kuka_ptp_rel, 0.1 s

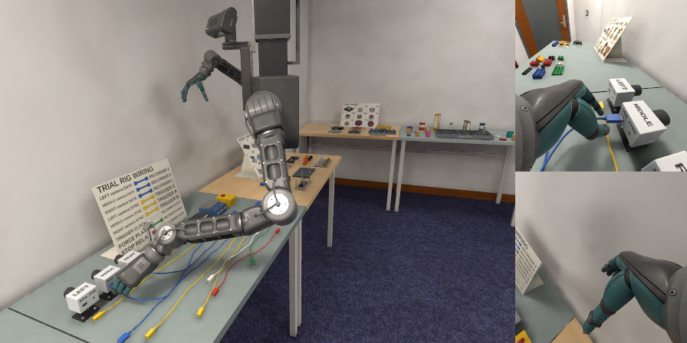R joints 111 89 -73 130 -90 91 -140, 399 -352 552, 0 0 -100, 100 0 0, 96, tips 15 -12 123, 21 106 124, 4 106 125, -13 107 122. L joints -17 37 0 97 -7 -43 111, 495 498 58, 58 -19 -79, -32 -95 -1, 10, tips 14 -29 124, 15 -66 125, 6 -43 69, -10 -41 66. Torso joints 495. Base. Camera 24 1303 681, 4 -95 -30, -100 -3 -4

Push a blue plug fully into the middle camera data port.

L: PTP_REL {A1 0.07, A2 0.05, A3 0.02, A4 -0.34, A5 0.08, A6 0.29, A7 -0.04}
L: GRIP(4.4)
L: SET_thumb({thumb_x 0.4, thumb_y -2.6, thumb_z -0.1})
L: SET_index({index_x 0.5, index_y 2.0, index_z 0.0})
L: SET_middle({middle_x 0.0, middle_y -0.4, middle_z 1.9})
